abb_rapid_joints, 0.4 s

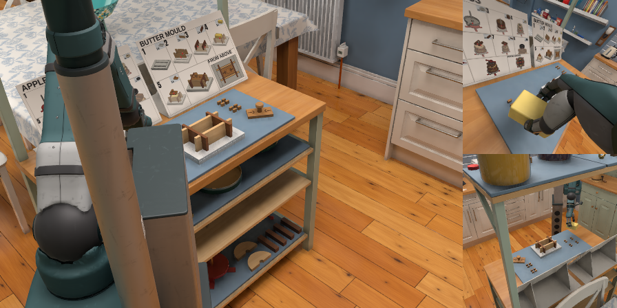R joints 98 39 111 -10 29, 9 -587 151, 27 -16 -95, -51 -86 0, 48, tips 15 13 124, 21 76 125, 4 76 125. Torso joints 706. Base. Camera -155 631 961, -8 -81 -59, -99 13 -4
MoveAbsJ [98.1,38.7,111.0,-10.4,29.0], vmax, fine, tool0;
g_MoveTo 48.4;
Set_thumb [15.3,13.0,124.5];
Set_index [21.1,76.3,125.3];
Set_middle [4.2,76.5,125.5];
Set_torso [706.2];
Set_base [0.0,0.0,0.0];

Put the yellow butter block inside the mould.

MoveAbsJ [97.9,38.7,110.9,-10.4,29.2], vmax, fine, tool0;
g_MoveTo 33.9;
Set_thumb [16.2,26.1,123.3];
Set_index [21.0,68.6,124.3];
Set_middle [4.3,71.0,124.3];
Set_base [-87.4,-5.8,7.8];
